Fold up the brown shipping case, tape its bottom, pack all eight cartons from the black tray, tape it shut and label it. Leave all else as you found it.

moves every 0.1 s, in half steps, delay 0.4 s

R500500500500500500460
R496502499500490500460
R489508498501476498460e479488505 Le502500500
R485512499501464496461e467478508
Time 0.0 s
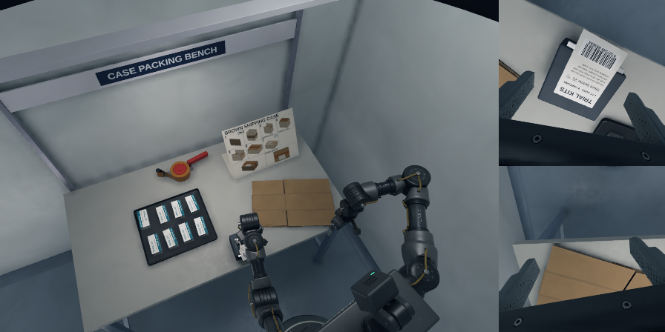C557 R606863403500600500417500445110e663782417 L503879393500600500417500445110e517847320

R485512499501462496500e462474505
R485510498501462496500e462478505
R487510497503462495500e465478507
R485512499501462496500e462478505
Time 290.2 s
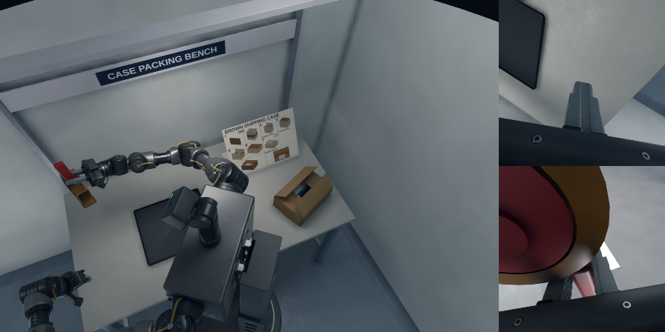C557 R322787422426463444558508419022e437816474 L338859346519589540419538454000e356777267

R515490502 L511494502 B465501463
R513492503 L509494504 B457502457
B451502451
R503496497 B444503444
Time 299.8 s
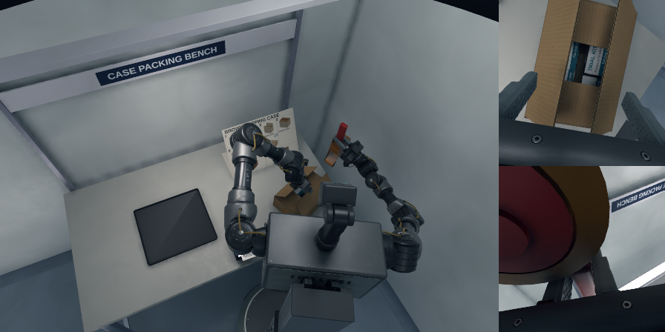C557 R609820504432462563430509429022e670829397 L568858457529591530571501429104e499756449

hold
hold
L500498500
hold
L500498498
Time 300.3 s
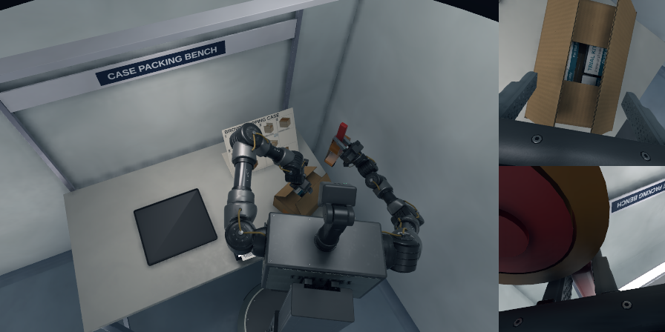C557 R609820505432462563430509429022e670829397 L568858457530591530571500429104e499756449

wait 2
R494524493 L500540500
R489554488 L500580500500500500474
R482572486 L500594498
R483568488 L500580498e490586500
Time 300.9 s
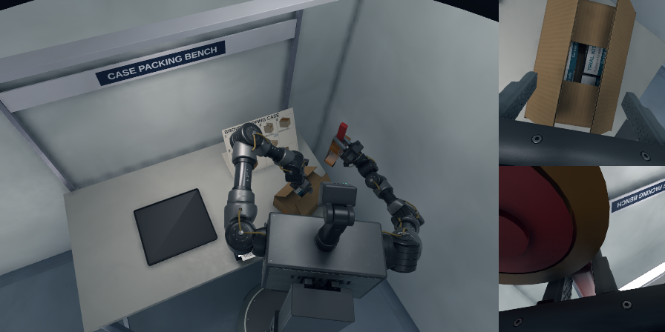C557 R609820505432462563430509429022e670829397 L568857457530591530571500429104e499756449

R484566485 L498566499
R486564485 L497556497
R486560487 L500546498
R489554490 L501538498
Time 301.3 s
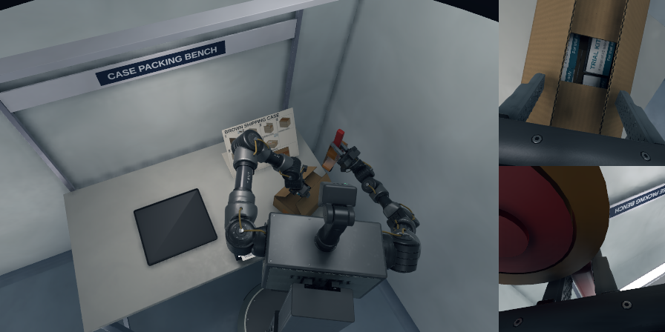C557 R607831502432462563430509429022e666832395 L569872457530591530571500429080e500767449

R492550494 L500536498
R493546496 L500532498
R493530498 L498524499
hold
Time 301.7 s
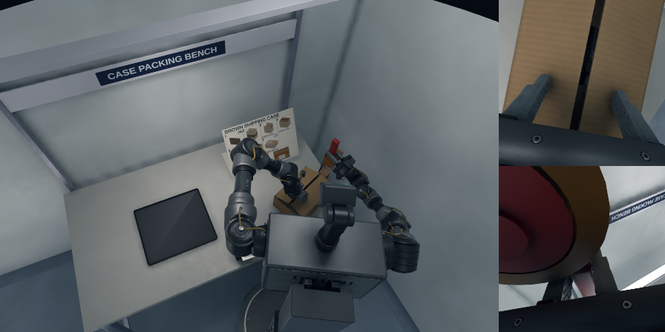C557 R604846499432462563430509429022e657837395 L569883457530591530571500429077e500780448

hold
hold
hold
hold
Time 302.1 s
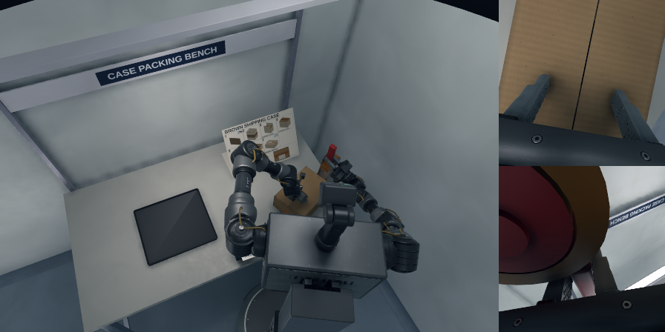C557 R603853498432462563430509429022e653839395 L569885457530590530571500429076e500783448

R501500504
hold
R499500504
hold
hold
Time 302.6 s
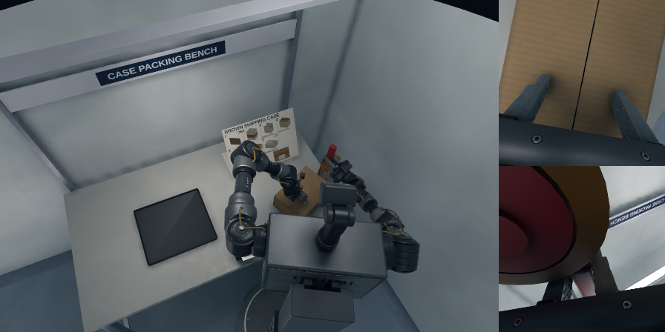C557 R603853498432462563430509429022e653839396 L569885457530590530571500429076e499783448

hold
R492498494
R484498485
R479500481
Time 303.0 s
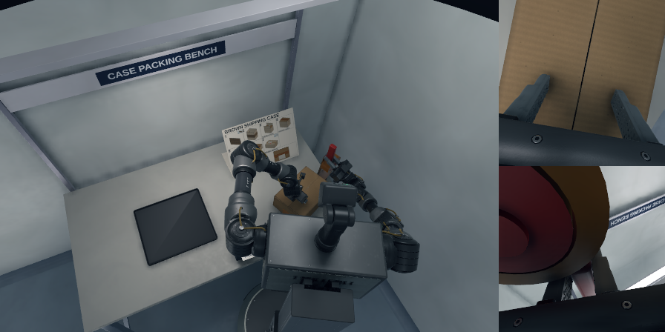C557 R603853499432462563430509429022e652839396 L569885457530590530571500429076e499783448

R479498481
R482484486
R487470491
R491458496
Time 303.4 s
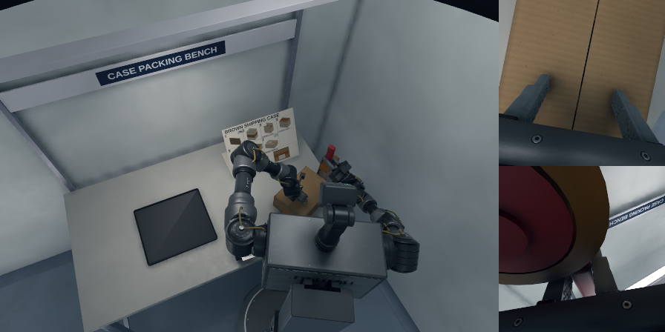C557 R601853496432462563429511430022e653840394 L569885457530590530571500429076e499783448

R493460496
R496460499e528492495
R496460501
R499454504
